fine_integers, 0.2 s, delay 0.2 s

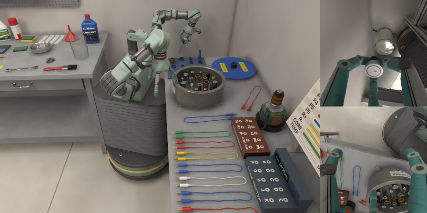R 290 -318 1033, 0 0 -100, 0 100 0, 142, tips 0 -82 147, 71 41 147, -71 41 147. L 228 625 853, -35 4 -94, 65 -70 -28, 17, tips 0 18 144, 15 -8 144, -13 -7 143. Base. Camera 576 -1293 1707, -23 75 -63, 96 27 -2
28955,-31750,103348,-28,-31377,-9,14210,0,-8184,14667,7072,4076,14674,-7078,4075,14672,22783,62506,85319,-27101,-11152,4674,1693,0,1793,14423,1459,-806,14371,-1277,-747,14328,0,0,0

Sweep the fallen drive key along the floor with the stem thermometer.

28947,-31762,103365,-33,-31390,-13,14210,0,-8180,14669,7073,4070,14675,-7073,4070,14675,22169,63139,76988,-27676,-8480,5263,195,0,1157,14114,732,-311,13970,-574,-346,13929,16,4,0
